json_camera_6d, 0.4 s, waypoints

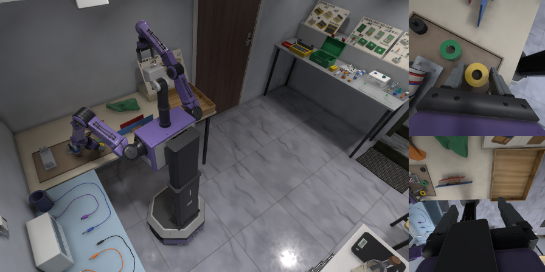R -397 -536 1617, -6 68 73, 70 -50 52, 94. L -735 70 1677, 31 23 92, 79 48 -38, 57. Base. Camera 1372, 6 -68 -73
{"right": {"position": [-0.397, -0.536, 1.617], "rotation": [-0.714, -0.542, 0.443, 0.697, -0.498, 0.515], "gripper": 0.094}, "left": {"position": [-0.735, 0.070, 1.677], "rotation": [0.533, -0.846, 0.035, 0.789, 0.481, -0.382], "gripper": 0.057}, "base": [0.000, 0.000, 0.000]}

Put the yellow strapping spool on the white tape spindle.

{"right": {"position": [-0.397, -0.536, 1.617], "rotation": [-0.714, -0.542, 0.443, 0.697, -0.498, 0.515], "gripper": 0.094}, "left": {"position": [-0.735, 0.070, 1.677], "rotation": [0.533, -0.846, 0.035, 0.789, 0.481, -0.382], "gripper": 0.036}, "base": [0.000, 0.000, 0.001]}
